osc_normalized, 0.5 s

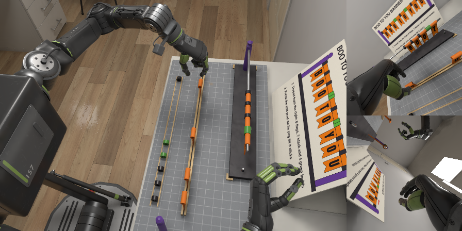R 734 8 238, 83 55 11, -56 79 27, 6, tips 15 36 124, 21 58 125, 4 58 125, -13 58 122, -28 60 109. L 467 381 154, 0 0 -100, -100 -1 0, 17, tips 15 -24 125, 15 -70 125, 6 -43 74, -10 -40 66, -21 -39 59. Base. Camera 561 -283 844, -16 57 -81, 98 17 -7

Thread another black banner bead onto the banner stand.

[-0.004, 0.000, 0.001, 0.000, 0.000, 0.000, 0.86, 0.000, 0.000, 0.000, 0.000, 0.000, 0.000, 0.000, 0.000, 0.000, 0.000, 0.000, 0.000, 0.000, 0.000, 0.000, -0.365, 0.432, -0.140, 0.000, 0.000, 0.000, 0.63, 0.000, 0.000, 0.000, 0.000, 0.000, 0.000, 0.000, 0.000, 0.000, 0.000, 0.000, 0.000, 0.000, 0.000, 0.000, 0.000, 0.000, 0.000]
